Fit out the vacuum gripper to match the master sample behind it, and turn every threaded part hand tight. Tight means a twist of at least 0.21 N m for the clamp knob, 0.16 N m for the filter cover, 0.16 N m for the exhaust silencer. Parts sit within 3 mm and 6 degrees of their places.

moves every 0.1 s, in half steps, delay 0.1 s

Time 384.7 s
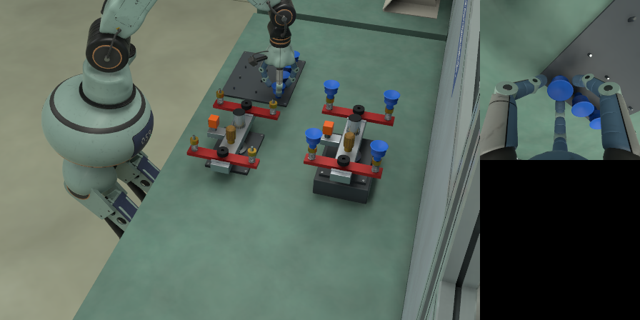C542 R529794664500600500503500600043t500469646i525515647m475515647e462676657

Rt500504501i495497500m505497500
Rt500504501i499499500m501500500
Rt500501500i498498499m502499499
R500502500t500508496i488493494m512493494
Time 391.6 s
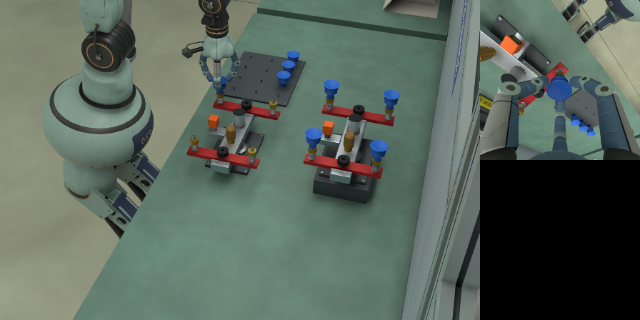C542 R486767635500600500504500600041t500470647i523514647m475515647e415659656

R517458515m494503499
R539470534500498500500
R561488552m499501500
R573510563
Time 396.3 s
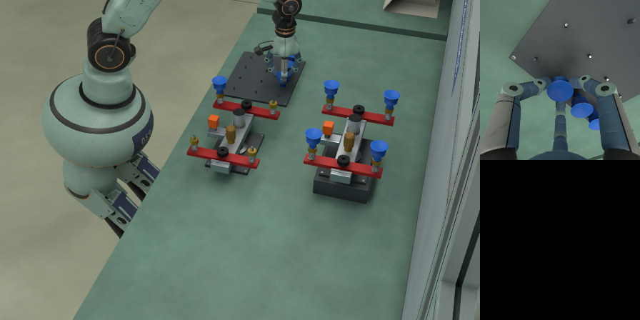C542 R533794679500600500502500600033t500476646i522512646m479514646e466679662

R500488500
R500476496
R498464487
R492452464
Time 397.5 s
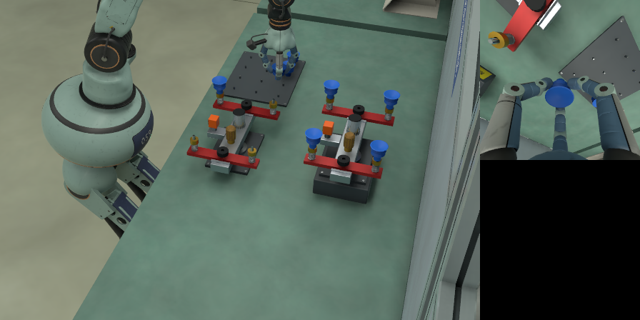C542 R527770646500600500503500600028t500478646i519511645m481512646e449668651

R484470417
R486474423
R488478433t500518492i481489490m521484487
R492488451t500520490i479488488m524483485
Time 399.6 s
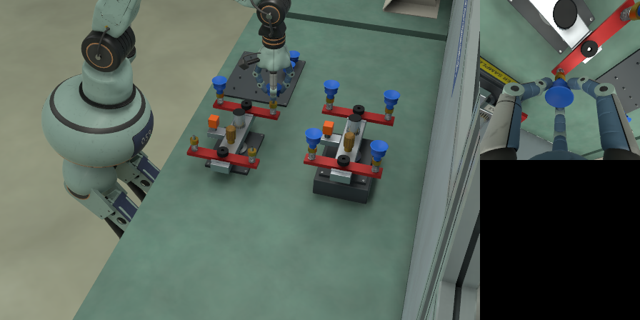C542 R523769623502600499505501600029t500478646i519511645m480511646e447668646

R500512500
R500508500
hold
hold
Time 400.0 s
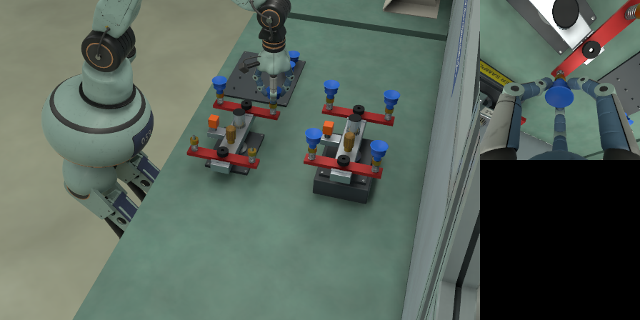C542 R523771623502600499505501600029t500478646i519511645m480511646e448668646

R500506500
R500510500
R500510500t500515493i486490493m517486490
R500512500t500517492i483489491m520485489
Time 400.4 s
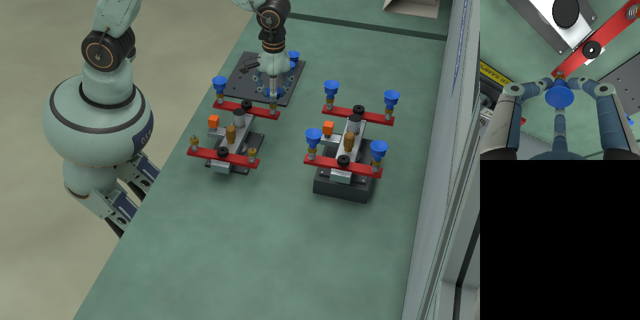C542 R523772623502600499505501600028t500478646i519511645m480511646e448668646

Rt499519490i481488489m522484486
Rt499520490i480487488m523483486
hold
Ri480487489
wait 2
R500506500t499514494i487491494m516486491
R500502500t499510496i492494497m511490495
R500498500t499508498i496497499m508492497
R500496500t500506498i499498500m506494498
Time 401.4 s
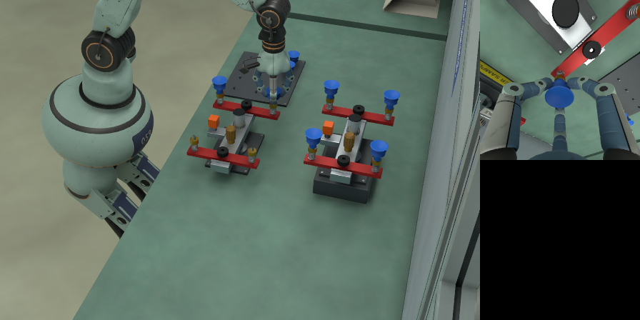C542 R523772623502600499505501600029t500477646i519511645m480511646e448668646

Rt500504499i501500501m503496499
R500498500t500503499i502500500m503497499
hold
R500498500t500502499m502498499
Ri499500500
Rt500502499i499501500m502498499
Rt500502499i500501500m501499499
hold
Rt500501500
R500500500m501499500
Rt500499500i501500500m499500500
R500494500t500497500i503501500m497501500
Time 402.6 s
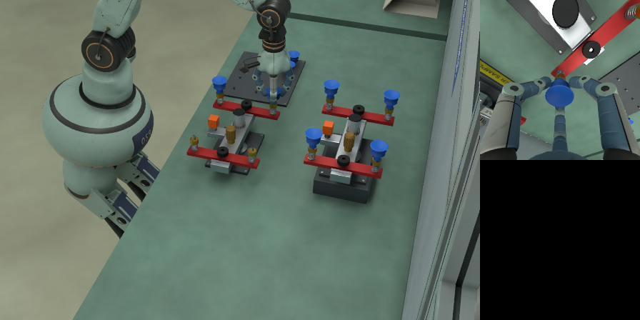C542 R523771623502600499505501600033t500475647i522512646m478513647e448668646

R500482500t500494500i505503500m495503500
R501464503t500489500i508505501m490506500
R502452510t500491500m492505500
R506456539500498500500m495503500
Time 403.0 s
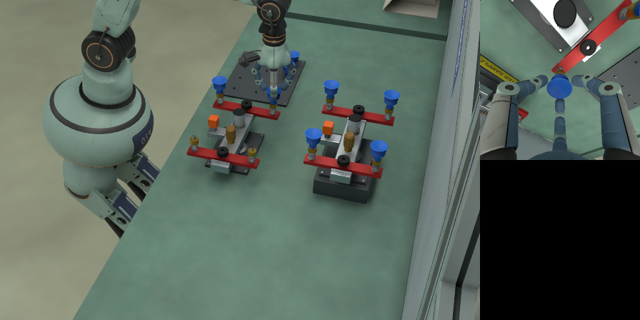C542 R523764624502600499505501600051t500465647i529516646m470517647e446667647

R515466571
R524492601i501501500
R529516617502500501500i501501500
R529534621502498501500
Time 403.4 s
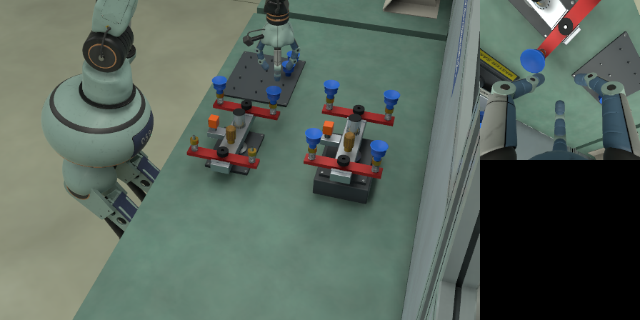C542 R527761641502600499504501600055t500464647i530517647m469518647e445666650

R529546621502498501500
R528552619
R529554617502498501500
R527556616
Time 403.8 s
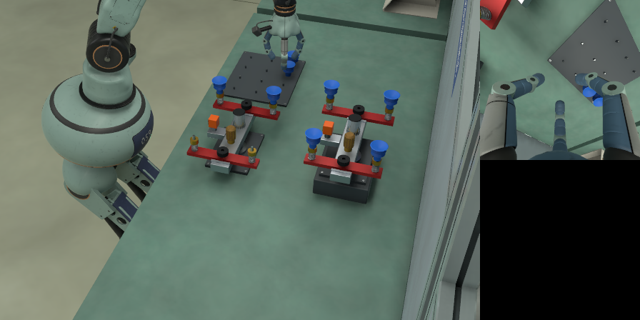C542 R533772670500600498502502600055t500464647i531518647m469518647e456671658

R528558611
R522552588
R515540562504500500500
R509528539
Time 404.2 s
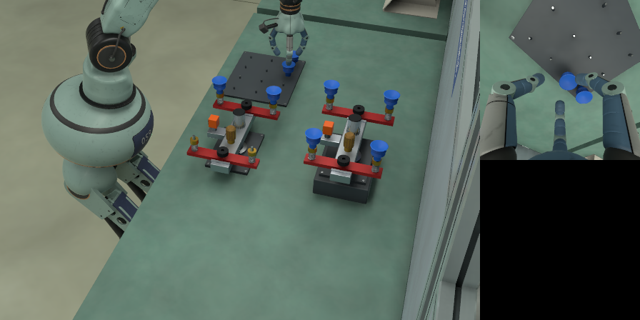C542 R538783690500600499502501600055t500464647i531518647m469518647e465678667

R507520522
R503512511500498500500
R502506505
hold
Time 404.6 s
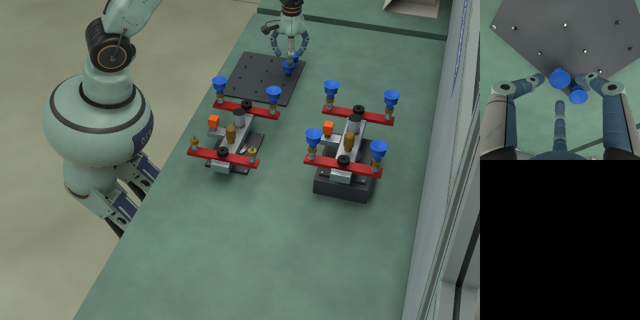C542 R539786693500600499501501600055t500464647i531518647m469518647e468680668

hold
hold
hold
R499510497
R497518496
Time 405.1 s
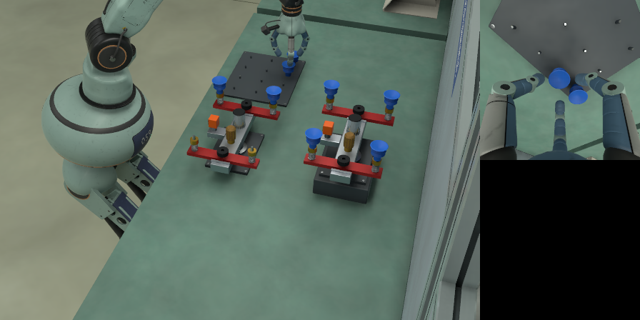C542 R539787693500600500501500600055t500464647i531518647m469518647e468680668

R496520495
R497520496
R499522497
R500522500
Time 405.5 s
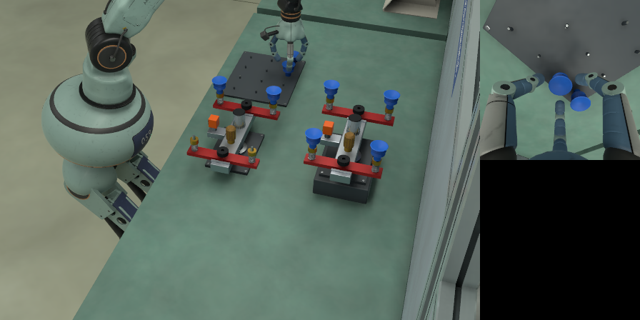C542 R538791693500600500501500600055t500464647i531518647m469518647e469681668

R500514500
R500506500
R500502500
hold
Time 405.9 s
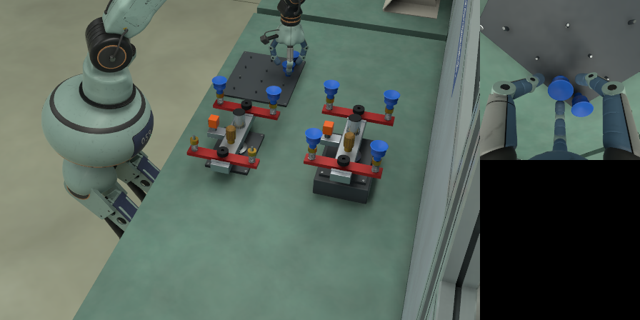C542 R538794693500600500501500600055t500464647i531518647m469518647e470682669

hold
Rt500506500i495497500m505497500
R502502501
hold
Rt500506500i495497500m505497500
Rt500506500i495497500m505497500
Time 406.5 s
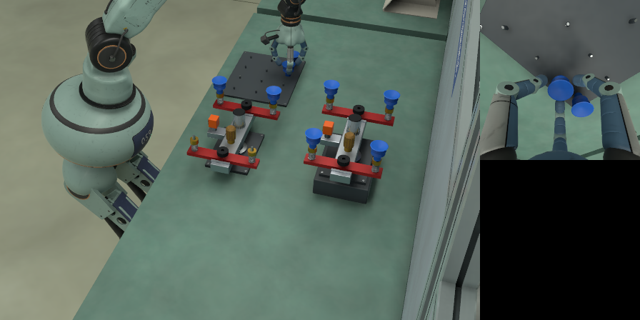C542 R538794693500600500501500600045t500470647i526515647m474515647e470683669

hold
Rt500506500i495497500m505497500
Rt500505499i494497498m506497498
R500502500t500512494i484491492m516491492
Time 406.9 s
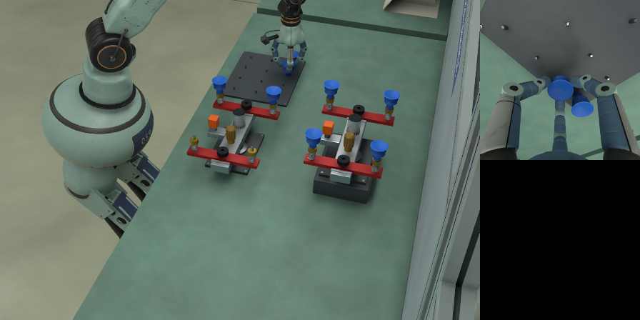C542 R538794693500600500501500600036t500475647i523514647m477513647e470683669

Rt500520490i475485485m525486485
Rt500521489i473484484m527484484
Rm526485485
Ri474486485
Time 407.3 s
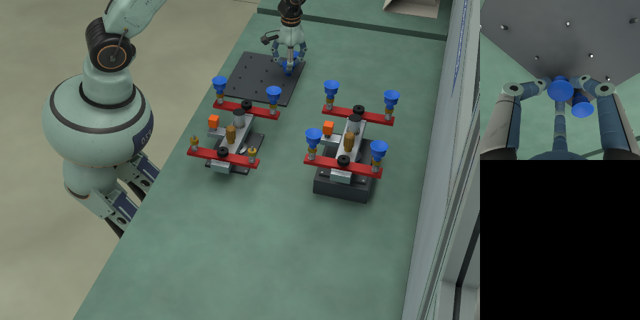C542 R538794693500600500501500600033t500476646i522512646m479512646e470683669

hold
R499496502
R500488500
R497474496
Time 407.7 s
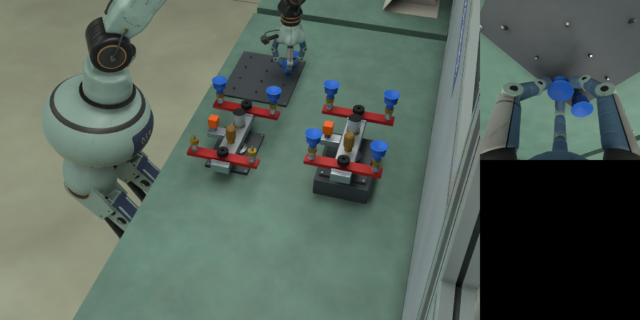C542 R538794693500600500501500600033t500477646i522513646m478513646e470683669

R493460492
R482450475
R469442452
R453440426
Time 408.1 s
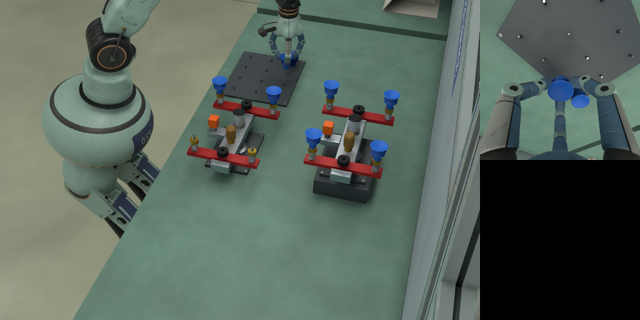C542 R534782687500600500501500600032t500477646i522513646m478513646e462676665

R442442409
R435446400
R432452397499498502500
R432458397
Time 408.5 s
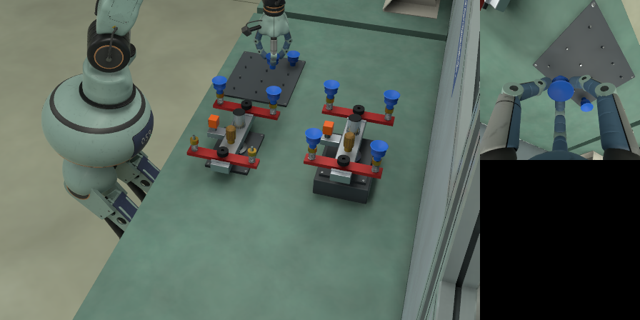C542 R521771666500600500501500600032t500477646i522513646m479513646e445666656

R431462394499498502500
R430466396
R429468393
R429472393497498501500
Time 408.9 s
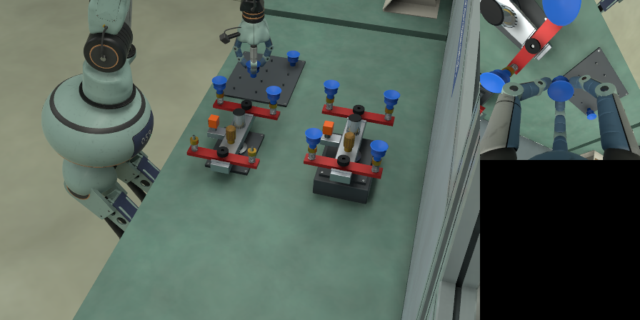C542 R508764645500600501500499600032t500477646i522513646m479513646e432662653

R429476391
R431478390
R432480388
R433486391499498502500
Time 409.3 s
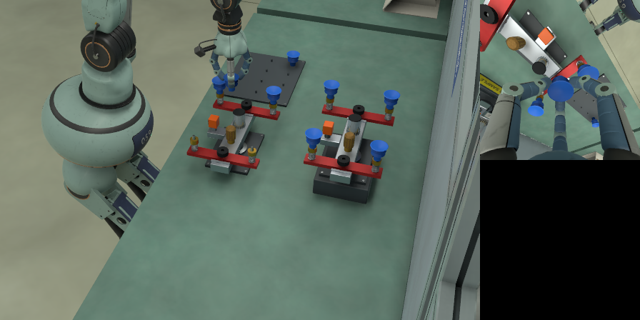C542 R493758621501600501499499600032t500477646i522513646m479513646e421660655

R430492391
R429500389
R432508392496498503500
R444516412
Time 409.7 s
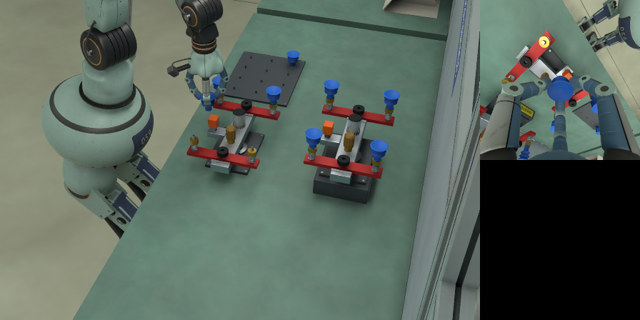C542 R476757594501600501498499600032t500477646i522513646m479513646e423660654

R459524436
R476528463t500519491i473486485
R489526483
R497518494
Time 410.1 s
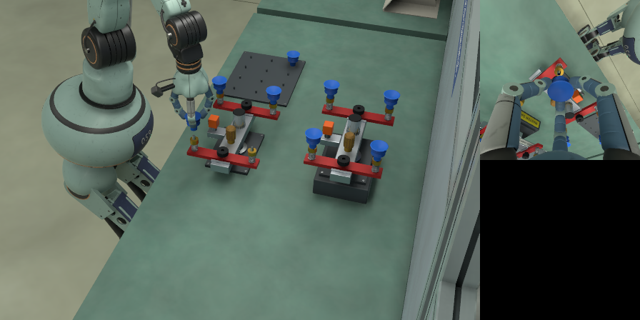C542 R470762585500600501497499600032t500477646i521513646m479513646e426661650

R500510500
hold
hold
R501500498
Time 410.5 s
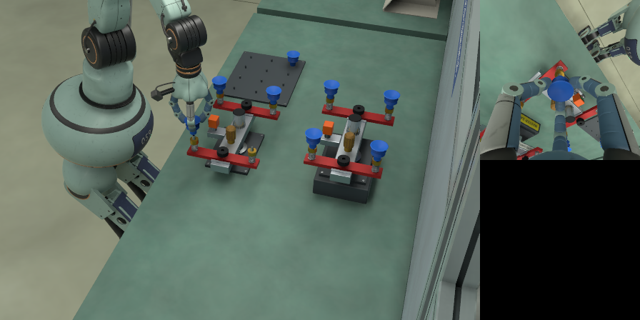C542 R470764585500600500497500600032t500477646i521513646m479513646e427661649

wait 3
R500504500
R500508500
R500510500
R500510500
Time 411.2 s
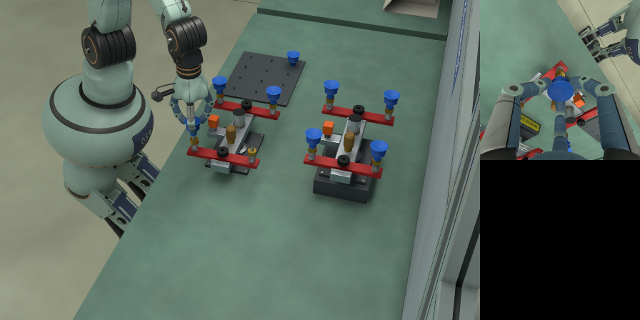C542 R470765585500600500497500600032t500477646i521513646m479513646e428661648

R500508500
R500508500
R500510500
R500510500
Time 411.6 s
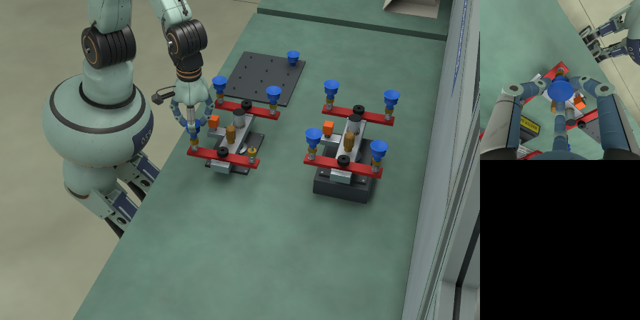C542 R470767585500600500497500600032t500477646i521513646m479513646e428661647

R500506500
R500504500
hold
hold
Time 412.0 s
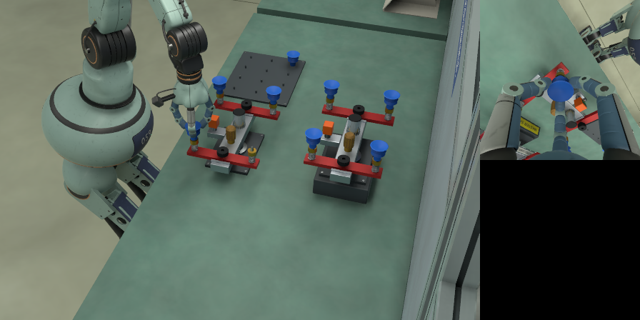C542 R470768584500600500497500600032t500477646i521513646m479513646e429662647

R500504500
R500510500
R500510500
R500510500
R500512500
Ri473487485
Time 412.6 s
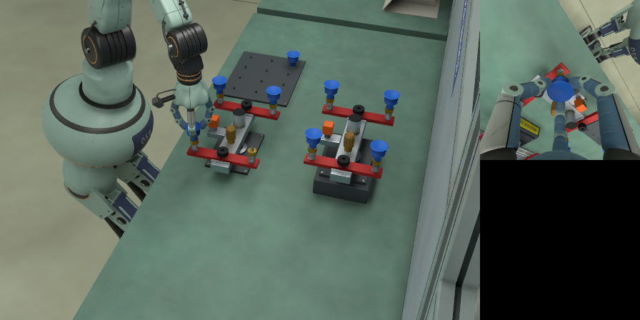C542 R470769584500600500497500600032t500477646i521513646m478513646e429662647

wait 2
R500506500t500513494i480491490m519488490
R500502500t500509497i485494494m514491494
R500498500t500506498i489496496m510493496
R500496500t500505499i491498497m508495497
Rt500503499i493499498m506496498
R500496500t500503499i495499498m505497498
Rt500502499i496499498m504497498
Ri497499499m504498499
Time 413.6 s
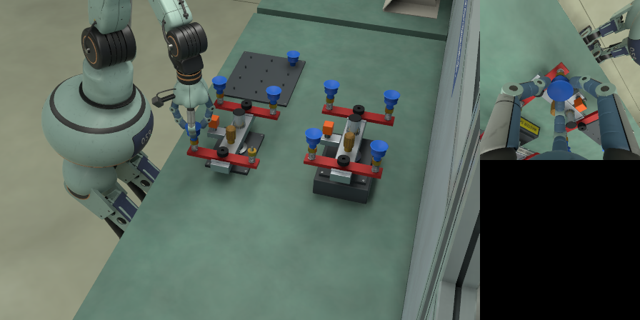C542 R470768584500600500497500600036t500474646i523514646m477513647e428662647

Rt500501499
Rt500501500i498499500m503498499
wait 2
R500500500i499500499m501499499
Rt500500499i500500499m501500500
R500494500t500498500i502501500m498501500
R501482503t500495500i504502500m496502500
R504466509t500490500i508505500m492505500
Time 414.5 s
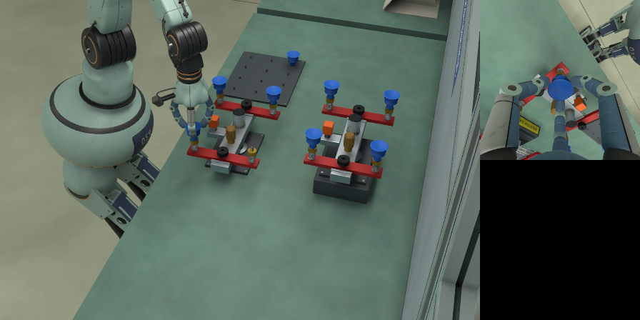C542 R470767584500600500497500600039t500473647i524514647m475514647e428661647

R511456522
R526458545t500495500i505503500m496503500
R541468569
R553480589502498501500
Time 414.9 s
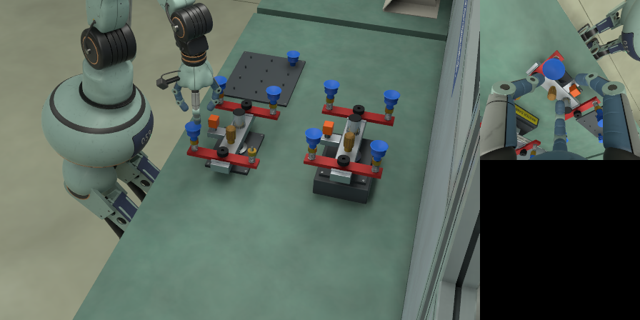C542 R474758592500600499497501600056t500464647i531518647m469518647e425660653

R563492600
R564502603
R563510608
R565516608501498498500
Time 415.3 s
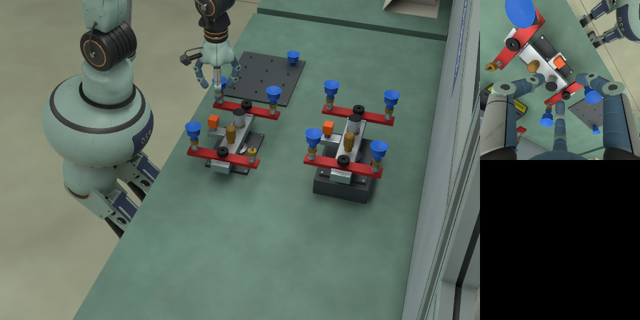C542 R489757617499600499496501600056t500464647i531518647m469518647e420659656

R565518604
R567522605
R567524605
R564526606504498497500
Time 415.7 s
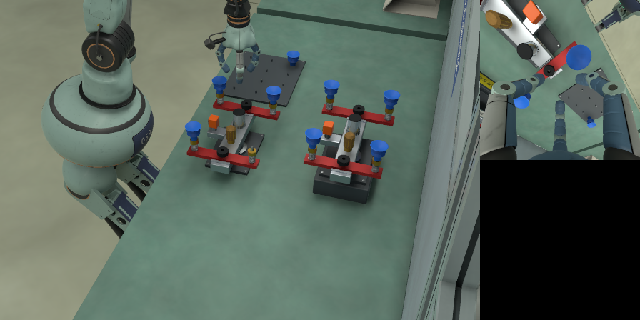C542 R503762640499600498496502600056t500464647i531519647m469518647e426661653

R564526606
R563528605503498499500
R564532606
R564534606
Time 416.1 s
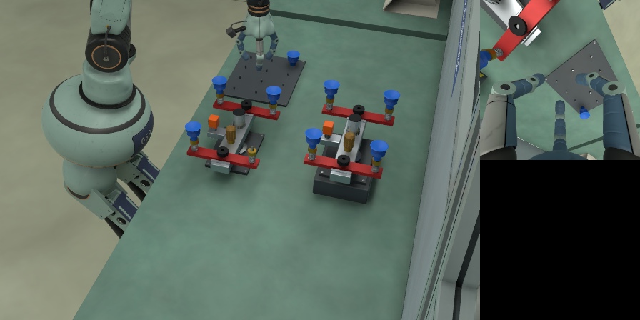C542 R517768664499600499494501600056t500464647i531519647m469518647e441664655

R564536606
R565538604503498499500
R564540601
R563542600
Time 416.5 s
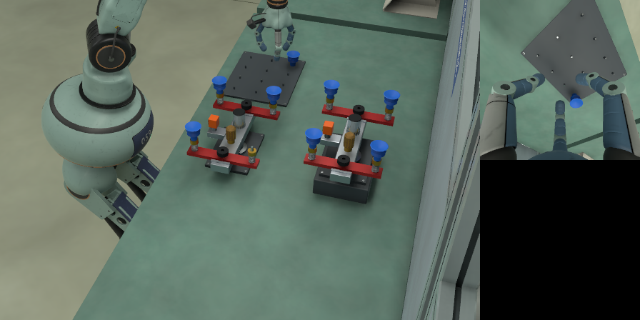C542 R530775687499600499493501600056t500464647i531519647m469518647e457673664

R559542599
R550540582
R536534561
R523524539
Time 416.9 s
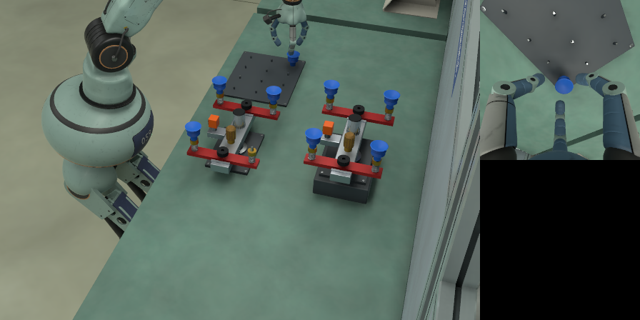C542 R540783704499600499493501600056t500464647i531519647m469518647e468681672

R514518521501498498500
R509512509
R503508504
hold
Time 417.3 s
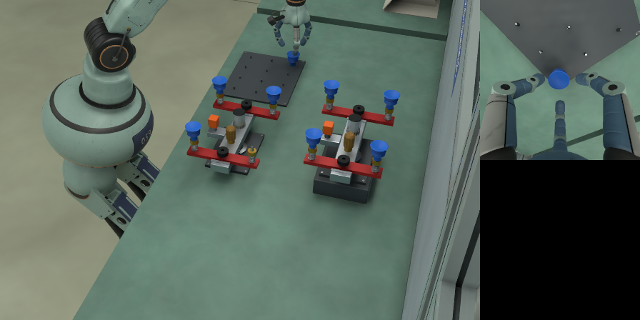C542 R543786708500600499492501600056t500464647i531519647m469518647e472685675

hold
hold
R500508496
R501518494
R500522496
